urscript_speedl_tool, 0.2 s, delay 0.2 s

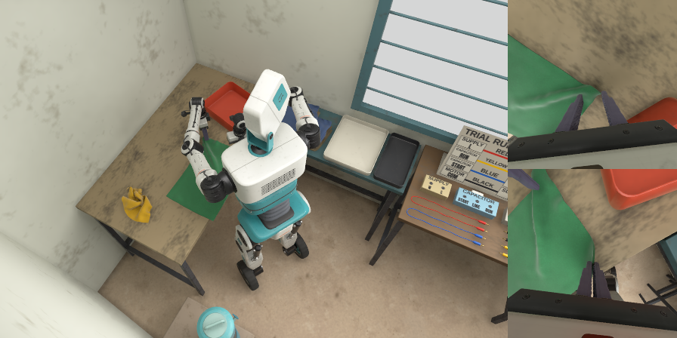R -151 1746 1174, -7 100 -5, 94 8 33, 5. L -349 1748 1296, 1 100 -5, -29 5 96, 45. Base. Camera 2596, -4 85 52, 100 4 0

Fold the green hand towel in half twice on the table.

speedl(in_tool([0.000, 0.000, 0.000, 0.00, 0.00, 0.00]), a=5) # right
rq_move(248) # right
speedl(in_tool([0.002, 0.013, 0.047, 0.00, 0.00, 0.00]), a=5) # left
rq_move(165) # left
set_base([0.000, 0.000, 0.00])
